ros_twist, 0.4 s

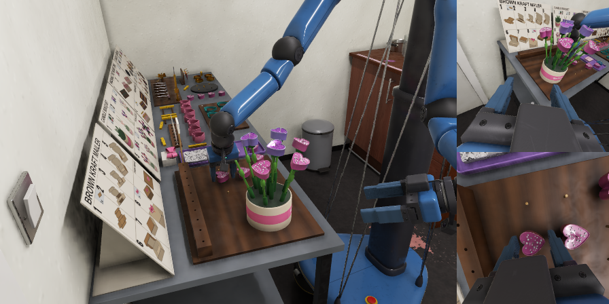R 591 -105 38, -4 -28 -96, -99 13 0, 57. L 439 391 205, 66 -66 -36, -71 -71 0, 73. Base. Camera 899 829 660, -30 -83 -48, -93 37 -6

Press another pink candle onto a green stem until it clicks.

right_twist: {linear: {x: 0.000, y: 0.000, z: 0.000}, angular: {x: 0.00, y: 0.00, z: 0.00}}
right_gripper: {position: 0.032}
left_twist: {linear: {x: 0.000, y: 0.000, z: 0.000}, angular: {x: 0.00, y: 0.00, z: 0.00}}
left_gripper: {position: 0.073}
cmd_vel: {linear: {x: 0.000, y: 0.000}, angular: {z: 0.000}}
